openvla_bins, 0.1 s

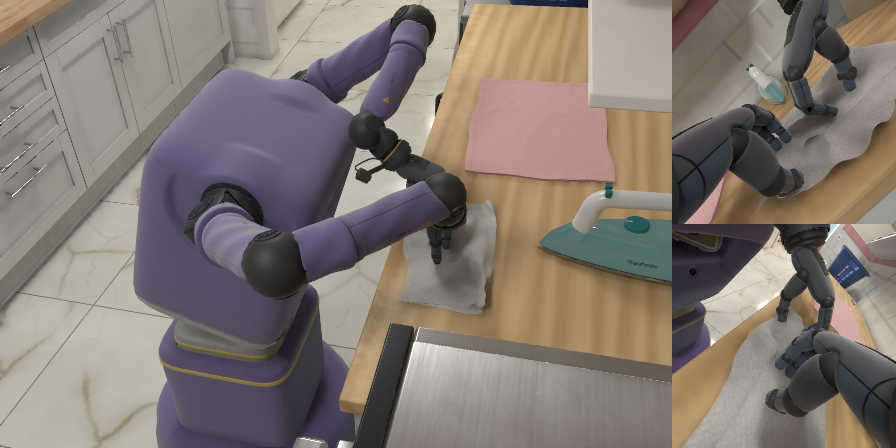R 185 45 1265, 5 82 57, 27 -56 78, 28, tips 17 18 106, 26 62 107, 7 62 107. L 190 -25 1348, 30 81 50, -88 3 48, 38, tips 17 -14 105, 26 -67 106, 7 -67 106. Camera 1730, -6 -79 -61

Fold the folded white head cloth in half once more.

128 129 129 128 128 128 88 128 128 128 128 128 128 128 128 128 128 128 128 128 128 128 123 128 128 128 128 128 128 128 128 128
